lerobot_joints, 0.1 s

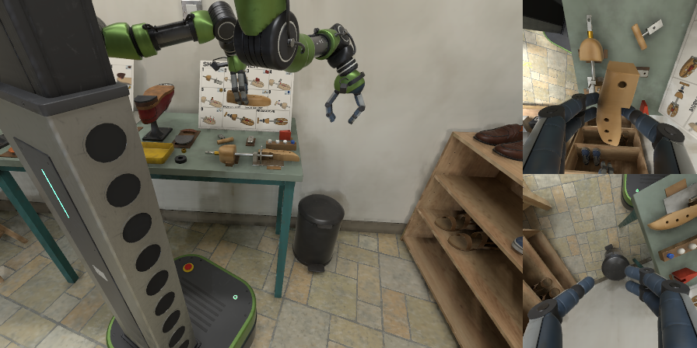R joints 5 10 82 -40 -84 -100, 536 -331 962, 0 0 -100, -12 99 0, 42, tips 0 -30 145, 12 29 146, -12 29 146. L joints -43 -7 108 -31 -78 -110, 401 -24 1009, 3 -18 -98, 92 39 -4, 26, tips 0 21 144, 12 -21 146, -12 -23 146. Torso joints 833. Base. Camera -292 -503 1265, 72 42 -56, 52 -86 2
{"right_j1.pos": 4.9, "right_j2.pos": 10.1, "right_j3.pos": 81.7, "right_j4.pos": -39.5, "right_j5.pos": -83.7, "right_j6.pos": -100.4, "right_grip.pos": 33, "right_thumb_x.pos": 0.0, "right_thumb_y.pos": -30.2, "right_thumb_z.pos": 145.1, "right_index_x.pos": 11.5, "right_index_y.pos": 28.9, "right_index_z.pos": 146.2, "right_middle_x.pos": -11.5, "right_middle_y.pos": 29.0, "right_middle_z.pos": 146.4, "left_j1.pos": -43.1, "left_j2.pos": -6.6, "left_j3.pos": 108.4, "left_j4.pos": -30.9, "left_j5.pos": -77.8, "left_j6.pos": -109.8, "left_grip.pos": 21, "left_thumb_x.pos": 0.0, "left_thumb_y.pos": 21.2, "left_thumb_z.pos": 144.4, "left_index_x.pos": 11.5, "left_index_y.pos": -21.3, "left_index_z.pos": 146.3, "left_middle_x.pos": -11.5, "left_middle_y.pos": -22.9, "left_middle_z.pos": 146.4, "t1.pos": 833.5, "forward.pos": 0.0, "left.pos": 0.0, "turn_left.pos": 0.0}

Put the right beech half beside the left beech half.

{"right_j1.pos": 4.9, "right_j2.pos": 10.1, "right_j3.pos": 81.7, "right_j4.pos": -39.5, "right_j5.pos": -83.7, "right_j6.pos": -100.4, "right_grip.pos": 33, "right_thumb_x.pos": 0.0, "right_thumb_y.pos": -29.5, "right_thumb_z.pos": 145.4, "right_index_x.pos": 11.5, "right_index_y.pos": 28.3, "right_index_z.pos": 146.1, "right_middle_x.pos": -11.5, "right_middle_y.pos": 28.7, "right_middle_z.pos": 146.3, "left_j1.pos": -46.4, "left_j2.pos": -5.6, "left_j3.pos": 103.9, "left_j4.pos": -32.2, "left_j5.pos": -76.2, "left_j6.pos": -104.2, "left_grip.pos": 9, "left_thumb_x.pos": 0.0, "left_thumb_y.pos": -3.4, "left_thumb_z.pos": 133.8, "left_index_x.pos": 11.5, "left_index_y.pos": 0.7, "left_index_z.pos": 137.9, "left_middle_x.pos": -11.5, "left_middle_y.pos": 1.9, "left_middle_z.pos": 136.5, "t1.pos": 833.5, "forward.pos": 0.0, "left.pos": -0.2, "turn_left.pos": 0.0}
